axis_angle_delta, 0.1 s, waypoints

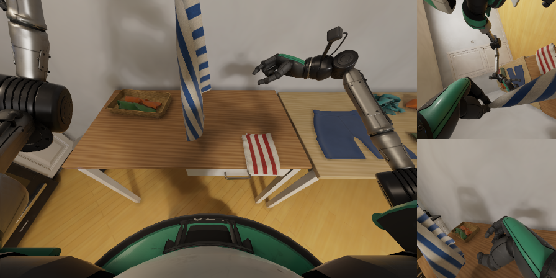R 556 -180 1178, -7 84 -53, 98 17 14, 22, tips 15 21 124, 15 72 125, 6 44 74, -10 40 66, -21 39 59. L 509 53 1422, 62 -61 -50, 70 72 0, 0, tips 10 -43 124, 18 -49 125, 6 -45 63, -10 -43 56, -22 -42 51. Base. Head 0 52. Camera 81 -1 1438, 60 0 -80, 0 -100 0

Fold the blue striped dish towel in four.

right position: 0.5 4.6 -0.6; rotation: 0.33 0.41 0.85 10.9; gripper: 1.2; thumb: 0.0 0.5 0.0; index: 0.0 -0.6 0.0; middle: 0.0 0.0 -0.1; ring: 0.0 0.0 0.0; little: 0.0 0.1 -0.1
left position: 0.1 0.1 0.0; rotation: 0.11 0.65 0.75 0.5; thumb: 0.7 -1.9 -0.7; index: 0.1 1.7 -0.8; middle: 0.0 0.0 0.0; ring: 0.0 0.0 0.0; little: 0.0 0.0 0.0
base: 0.0 0.0 0.0
head: 0.9 -0.7
